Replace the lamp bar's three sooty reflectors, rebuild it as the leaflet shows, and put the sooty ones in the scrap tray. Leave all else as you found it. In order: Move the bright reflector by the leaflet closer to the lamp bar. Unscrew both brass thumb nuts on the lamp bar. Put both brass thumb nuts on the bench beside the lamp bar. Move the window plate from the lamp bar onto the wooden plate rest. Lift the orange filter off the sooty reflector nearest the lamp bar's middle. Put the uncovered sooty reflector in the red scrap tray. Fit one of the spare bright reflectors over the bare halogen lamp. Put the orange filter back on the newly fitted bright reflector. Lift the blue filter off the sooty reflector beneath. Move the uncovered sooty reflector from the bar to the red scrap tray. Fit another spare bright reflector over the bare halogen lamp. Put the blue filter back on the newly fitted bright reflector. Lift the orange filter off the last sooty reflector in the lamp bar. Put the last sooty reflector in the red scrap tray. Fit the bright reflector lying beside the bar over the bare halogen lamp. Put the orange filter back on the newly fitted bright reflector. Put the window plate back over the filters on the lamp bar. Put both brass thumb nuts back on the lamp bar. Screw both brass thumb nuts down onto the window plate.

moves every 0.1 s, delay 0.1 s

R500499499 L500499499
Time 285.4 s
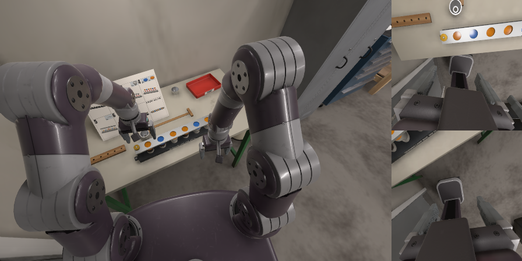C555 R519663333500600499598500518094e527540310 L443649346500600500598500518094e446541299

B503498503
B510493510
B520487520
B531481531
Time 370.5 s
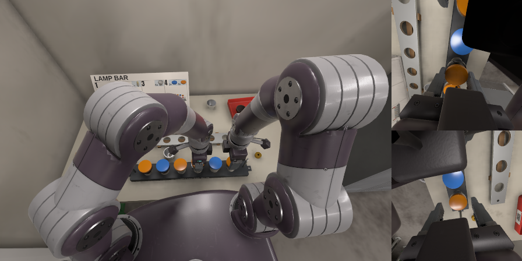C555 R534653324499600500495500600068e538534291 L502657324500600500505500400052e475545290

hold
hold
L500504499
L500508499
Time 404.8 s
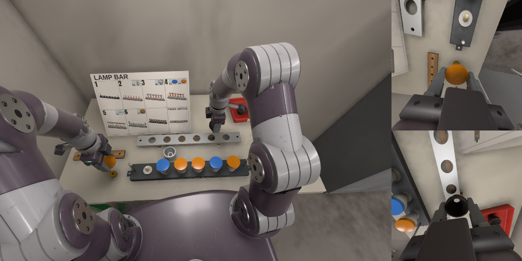C555 R527656368502600507491493599051e534546319 L416649319500600500504500400052e435537282

R549503530
R550503529502499499500
R550503529503499499500
R549503530503499498500
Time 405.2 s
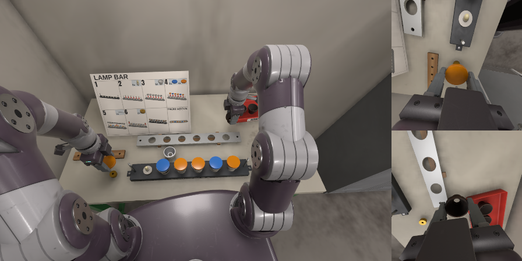C555 R545657379503600509490492599051e542550325 L416649319500600500504500400052e435537282

R549503530
R549503529502500498500
R549504529
R549504529502499499500
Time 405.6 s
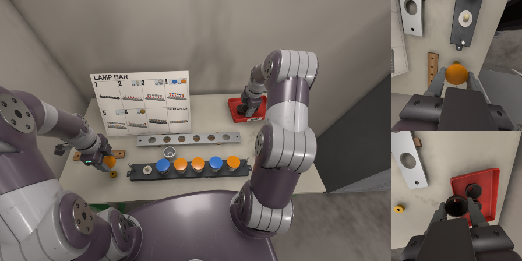C555 R565659391504599511489490599051e552558332 L416649319500600500504500400052e435537282

R549505529502499499500
R546506527
R538508522499500499500
R527511516498499500500
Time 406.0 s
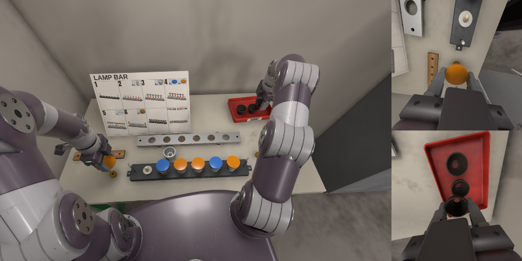C555 R586662404504599512488489599051e564574340 L416649319500600500504500400052e435537281

R514519508
R505526502500500500500
R501525499
R499519499
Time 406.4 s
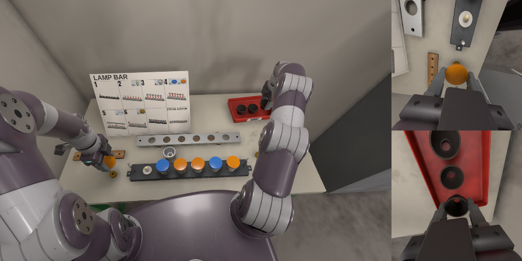C555 R592669408503600509487491599051e567583343 L416649319500600500504500400052e435537281

R499510499
hold
hold
R500501499500500500513
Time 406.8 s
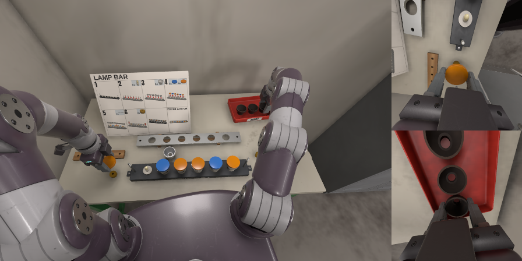C555 R592674408504599510487491599051e568586344 L416649319500600500504500400052e435537282

hold
hold
hold
R499491498
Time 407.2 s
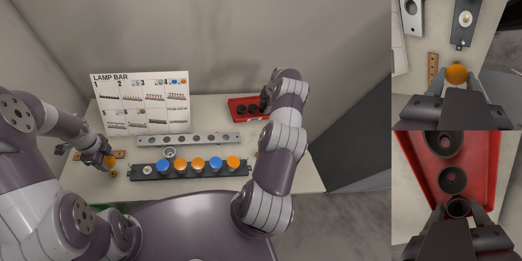C555 R592675408503599510487491599064e568586344 L416649319500600500504500400052e435537281

R499479498
R495475497
R488481493500498499500
R476488486500496499500
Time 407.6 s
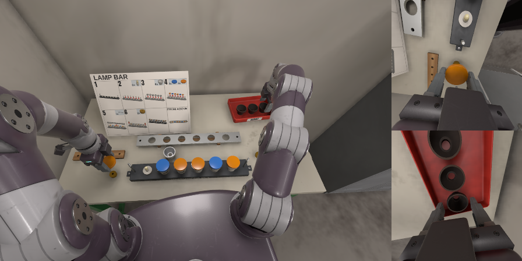C555 R591668407504599510487491599064e566579342 L416649319500600500504500400052e435537282

R463492479500495500500
R454495474499494500500
R451497472498493500500
R450498472498493500503
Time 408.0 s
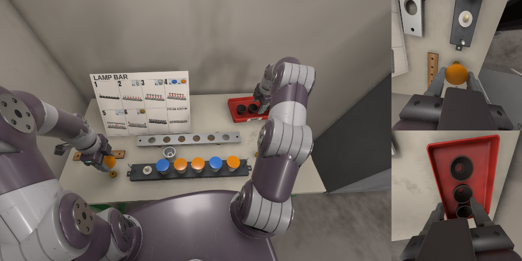C555 R575665399504599510479491597064e557566337 L416649319500600500504500400052e435537282

R450499472498493500500
R450499472498493501500
R450499472498493501500
R450499472498493501500
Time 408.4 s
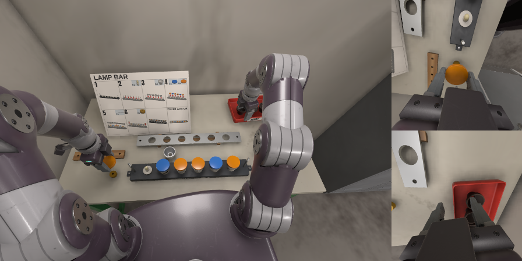C555 R557665389504600509470492595067e548560333 L416649319500600500504500400052e435537282

R450499472497493500500
R451499472497492500500
R450499472498492501500
R450499472498493501500
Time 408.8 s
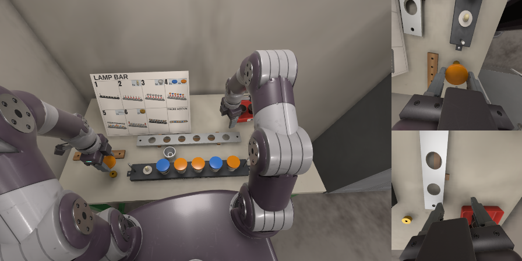C555 R534664376503600506459496591067e535553326 L416649319500600500504500400052e435537282

R450499471498493501500
R450500472498493501500
R451499472498493501500
R451499472498493501503
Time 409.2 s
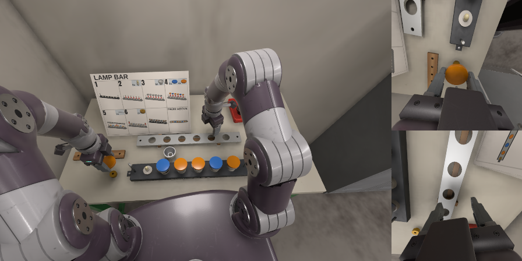C555 R513664365503600505450497587067e524551321 L416649319500600500504500400052e435537282

R450499472498493502500
R450499472497493502500
R451499472497493501500
R451499472498493501500
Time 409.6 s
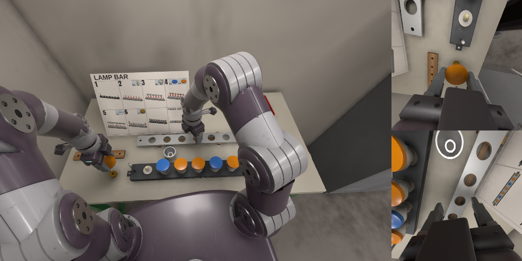C555 R493664354502600502442499581070e513551316 L416649319500600500504500400052e435537282

R450499472498493502500
R455500474498493502500
R464500479499494502500
R477499486499497501500
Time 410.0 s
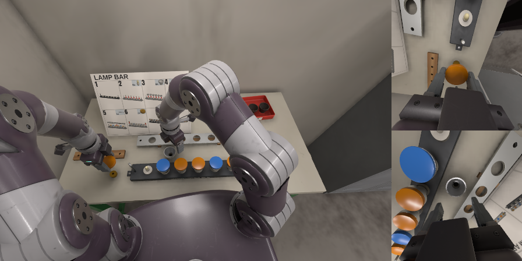C555 R474664343501600501434500575070e503552310 L416649319500600500504500400052e435537282

R489499494
hold
hold
hold
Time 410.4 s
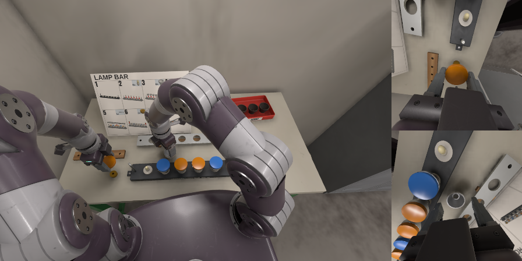C555 R470664341501600500433500574070e502553310 L416649320500600500504500400052e435537282

hold
R504507500
R507516501
R506521501
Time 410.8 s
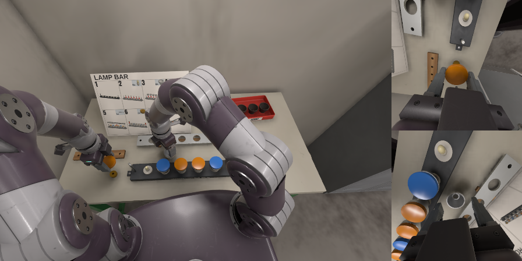C555 R470666341500600500433500574070e501555312 L416649320500600500504500400052e435537282

R503521500
R501516499
R501511499
hold
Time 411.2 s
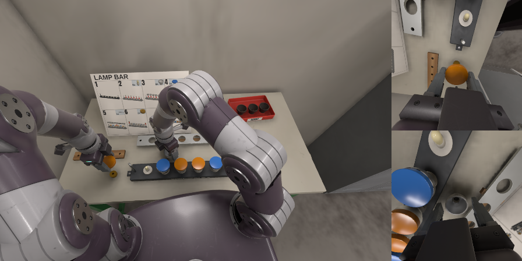C555 R471674341500600500433501574070e499559314 L416649319500600500504500400052e435537282

R501501499
hold
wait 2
R501499499500499500460
R501499499500499500460
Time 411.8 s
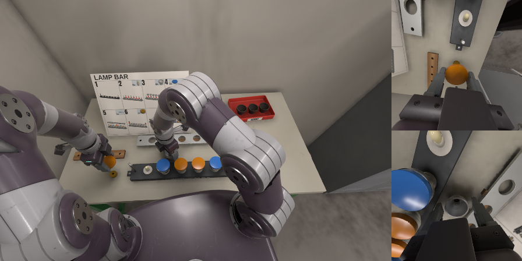C555 R471675341500600500432500574070e499560314 L416649319500600500504500400052e435537282

R501499499500500500460
hold
hold
R501499500500500501490
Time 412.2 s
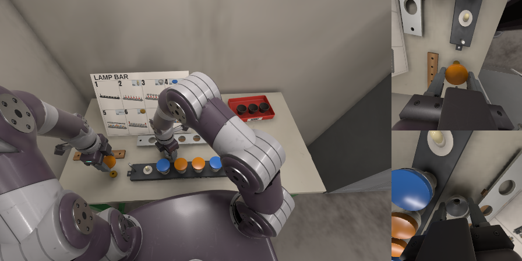C555 R471675341501600500432501574053e499560314 L416649319500600500504500400052e435537282

R501491500500502501490
R501477499500506500490
R498465496500511500500
R495460492500516500500
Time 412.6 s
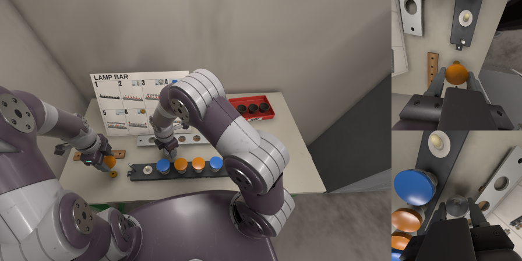C555 R471667341500600500439500579052e502554311 L416649319500600500504500400052e435537282

R490462487500519500500
R483467481499520500500
R477475476499520500500
R472485472499520500500
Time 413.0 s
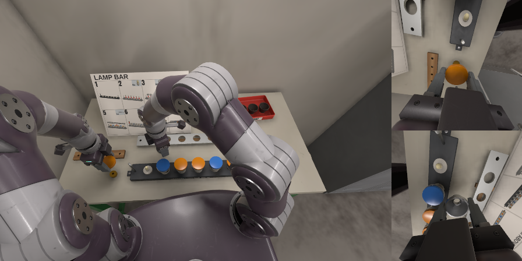C555 R464653334500600501464499593052e503547303 L416649320500600500504500400052e435537282

R470493469499519500500
R469499468499519500500
R475505473499517500500
R485512483499512501500
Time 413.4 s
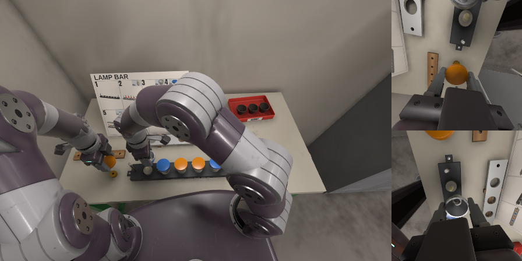C555 R452653323501600500490500599052e497549297 L416649320500600500504500400052e435537282

R493513492499506501500
R499507497
hold
hold
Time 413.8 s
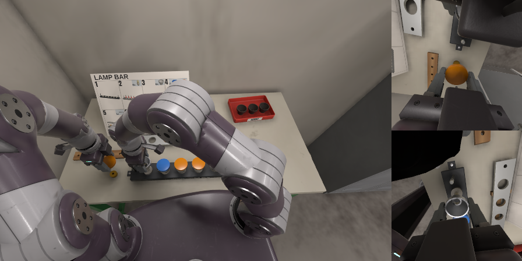C555 R450656321500600499495501600052e495551297 L416649320500600500504500400052e435537282

hold
hold
R500506499
R500513499
R500517499
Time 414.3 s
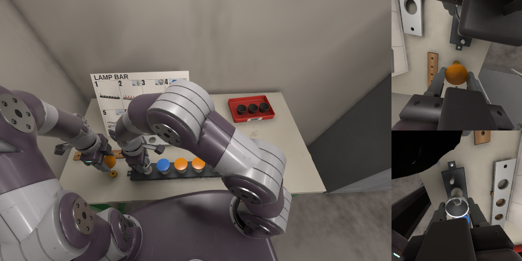C555 R450658321501600499495501600052e493552298 L416649320500600500504500400052e435537282

R501518500
R501515500
R502512499
hold
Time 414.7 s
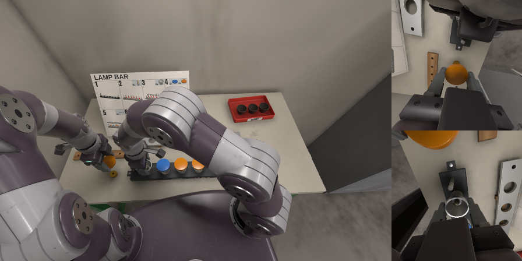C555 R450665321501600499495501600052e491556299 L416649320500600500504500400052e435537282

R501501499
hold
hold
hold
R501501499500501500516
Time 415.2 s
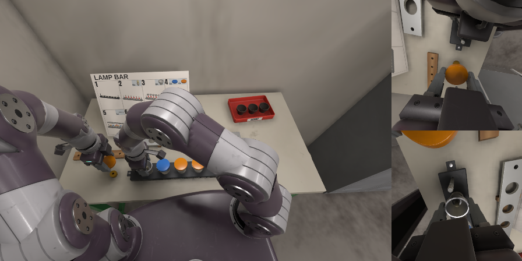C555 R450666321500600500495500600052e490556299 L416649320500600500504500400052e435537282

hold
hold
hold
R502491500
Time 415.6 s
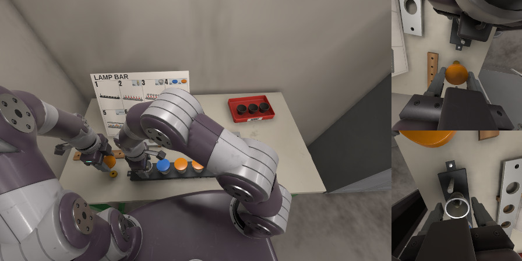C555 R450667320501600500496500600068e490557299 L416649320500600500504500400052e435537282

R502478500
R507470502 L508496500
R518470506 L518490500
R531477512 L533489501
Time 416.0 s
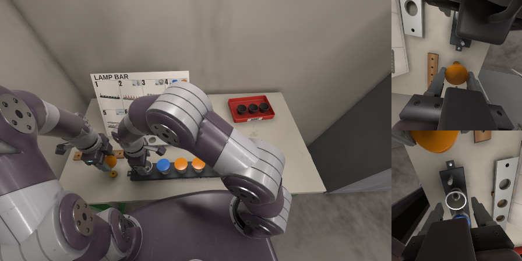C555 R453656322500600500496500600068e497550298 L419648320500600500505500400052e438536281

R542487518 L548493501
R549497522 L556501502
R551503523 L558508502
R551507523 L547516501
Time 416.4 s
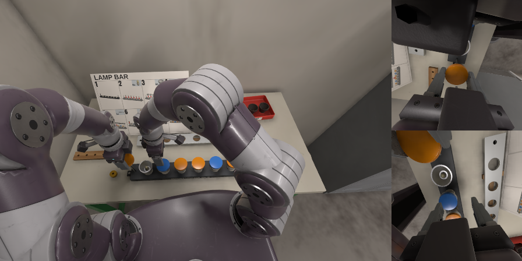C555 R471654330499600499496501600068e507545301 L440648321498600500504500400052e445535280

R551509523 L530523499
R550509523501500499500 L515520499
R550510522 L506510499
R551509522
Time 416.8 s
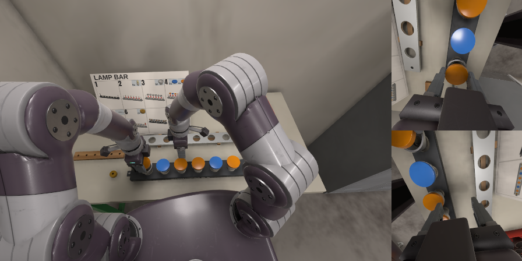C555 R491658340499600499496501600068e516544306 L448655321500600500504500400052e448539285

R551509522
R551509522501500499503
R551510522 L500500499
R551510522
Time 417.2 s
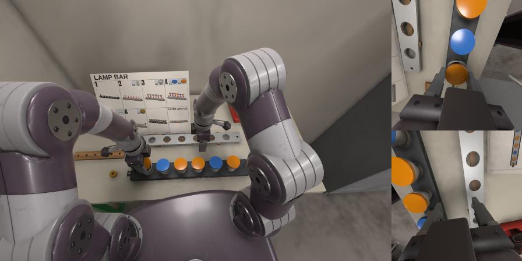C555 R512662349499600499496501600071e526546314 L448655321500600500504500400052e448539286

R551509522
R551509522
R550509522
R545509519
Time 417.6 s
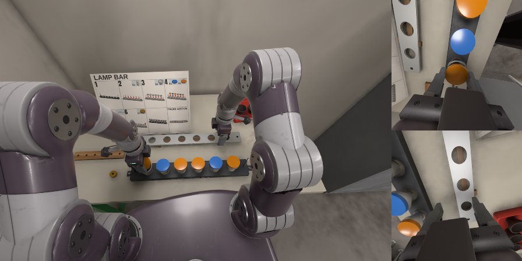C555 R532666359499600499496501600071e536550321 L448655321500600500504500400052e448539286

R537507515
R525504509
R511501504
hold
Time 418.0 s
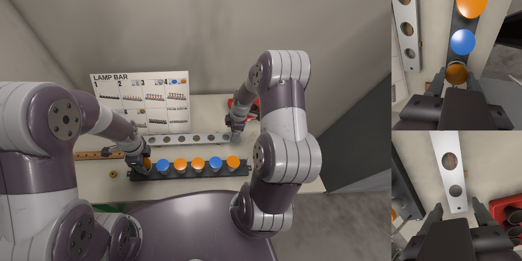C555 R543668363499600499496501600071e542552324 L448655321500600500504500400052e448539285

R500499500501500499500
hold
hold
hold
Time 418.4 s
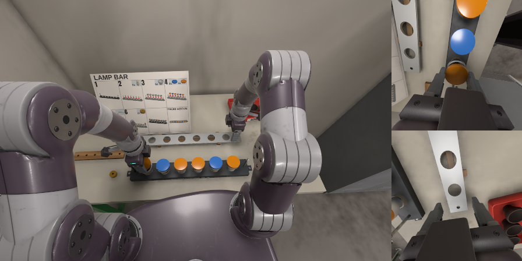C555 R543668363500600500496500600071e542552324 L448655321500600500504500400052e448539286

hold
R498499498 L499499499
hold
hold
hold
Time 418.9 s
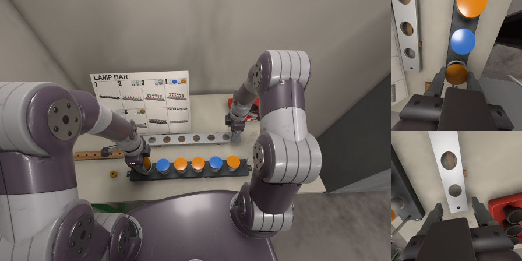C555 R543668363500600500496500600071e542552324 L448655321500600500504500400052e448539286

L500504499
L500508498
L499510498
L499510499
L500508499
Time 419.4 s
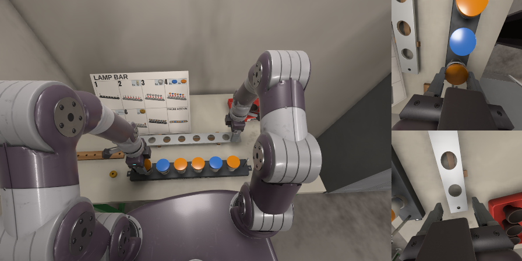C555 R543668363500600500496500600071e542552324 L448659321500600500504500400052e448541289

L500506499
L500503499
hold
hold
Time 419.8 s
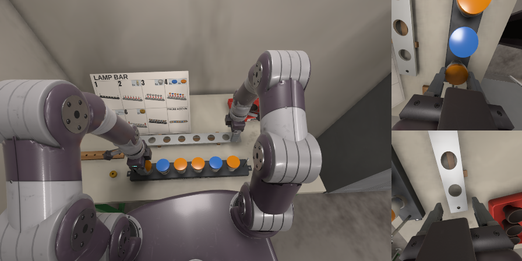C555 R543668363500600500496500600071e542552324 L448661321500600500504500400052e448542290

hold
hold
L500501499500500500516
hold
hold
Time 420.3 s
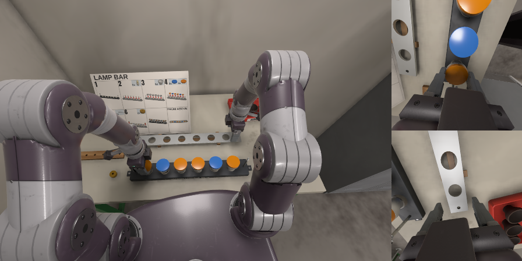C555 R543668363500600500496500600071e542552324 L448661321500600500504500400068e448542291

hold
L500494499
L500484499
L499482505
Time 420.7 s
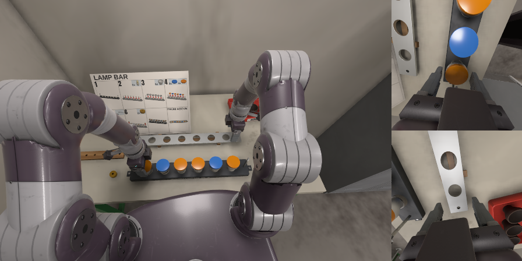C555 R543668363500600500496500600071e542552324 L448659321500600500504500400068e448540288

L496488515
L494496528
L492501540
L490504547500500500503
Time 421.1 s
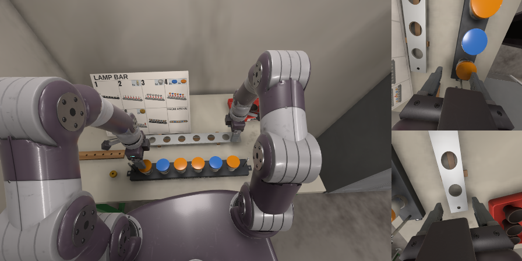C555 R543668363500600500496500600071e542552324 L446656332500600500504500400068e447542293

L489507548
L490510547
L490514546
L491518539
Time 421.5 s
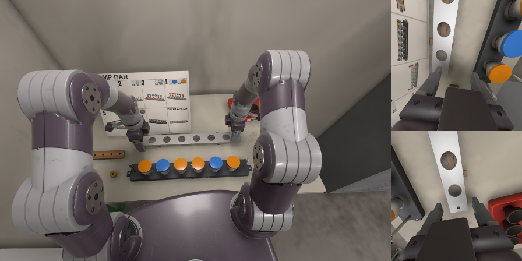C555 R543668363500600500496500600071e542552324 L441660352500600499504499400071e444551307

L494522526
L497518513
L499509504
hold
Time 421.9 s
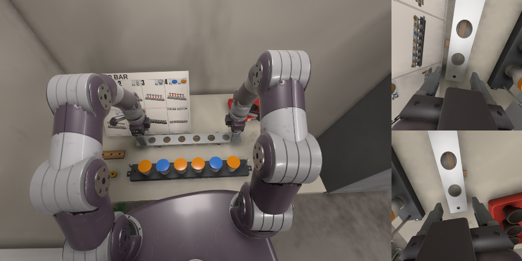C555 R543668363500600500496500600071e542552324 L440667359500600499504499400071e444558313

hold
hold
hold
R500508499 L501508500
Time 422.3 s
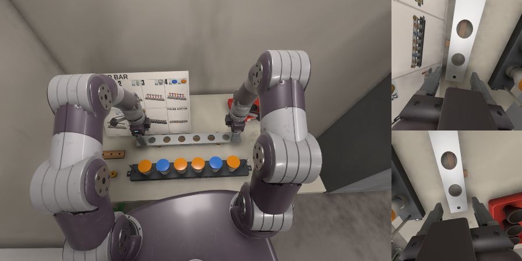C555 R543668363500600500496500600071e542552324 L440667360500600500504500400071e443558314

R500517499 L502517499
R500522499 L501522499
R500523499 L500521499
R500517499 L500516498
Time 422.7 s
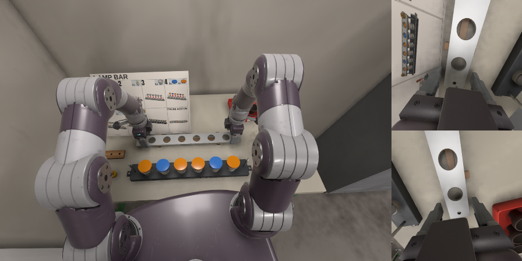C555 R543677363500600500496500600071e542558328 L440675360500600499504499400071e443564317

R500510499 L500510499501500500500
R500504499 L500504499
hold
hold
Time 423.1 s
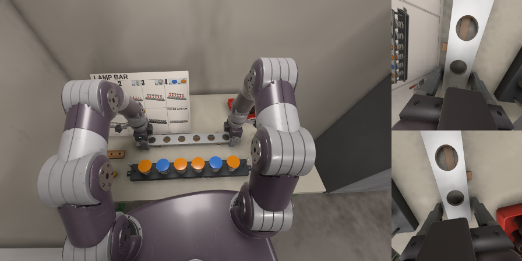C555 R543680363500600500496500600071e542560331 L440678360500600501505501400071e443565319

hold
hold
R500499499500500500460 L500501499499500500460
R500499499500500500460 L500501499499500500460
R499499499500500500460 L500501499500500500460
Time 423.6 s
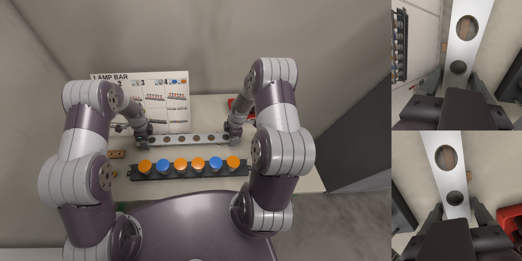C555 R543680363500600500496500600056e542560330 L440678360500600500504500400056e443565319

R499499499500500500490 L499500499500500500490
R499499499500500500490 L499500499500500500490
R499499499500500500490 L500500499500500500490
hold
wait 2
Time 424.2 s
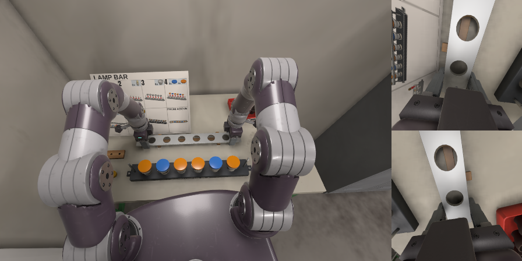C555 R543680363500600500496500600056e542560330 L440678360500600500504500400056e443565318

hold
R500489499 L500490499
R500479499 L500480499
R499473499 L500473500
R499472497 L500472498
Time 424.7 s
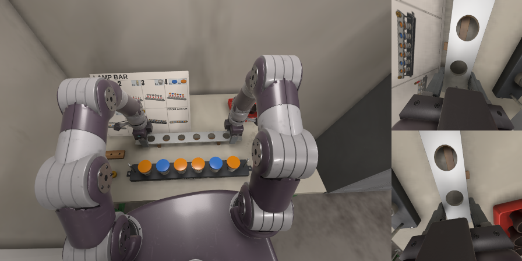C555 R543675362500600500496500600056e542557327 L440673359500600500504500400056e444563316

R500469494 L500470495
R500467489 L500467489
R500469478 L501468479
R501472468 L501472468
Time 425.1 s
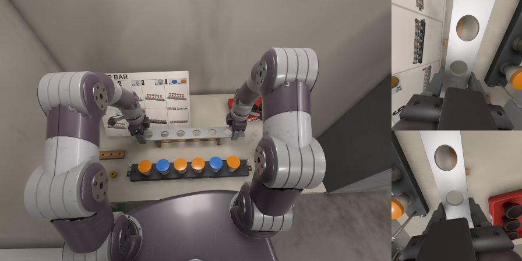C555 R543661358500600500496500600056e542546316 L440660355500600501504501400056e444551307

R501478460 L502478460
R501483456 L502483456
R502488454 L502487454
R501491455e500485469 L502490455
